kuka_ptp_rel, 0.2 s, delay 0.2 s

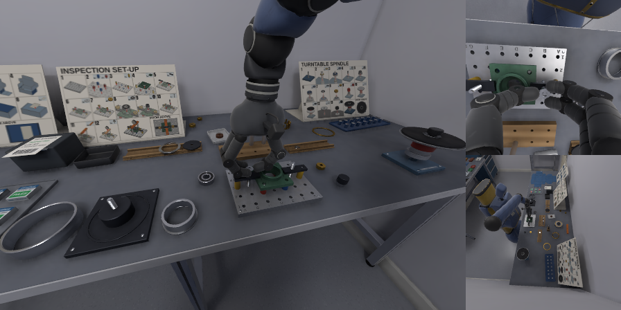R joints 147 34 -104 137 -62 45 100, 437 -67 64, -1 5 -100, -16 99 5, 9, tips 0 -18 159, 15 13 160, -15 13 160. Torso joints 282. Base. Head -3 34. Camera 142 -8 316, 83 -4 -56, -5 -100 0

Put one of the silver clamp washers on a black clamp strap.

PTP_REL {A1 -0.19, A2 -0.03, A3 0.00, A4 0.14, A5 0.07, A6 -0.26, A7 0.15}
GRIP(0.0)
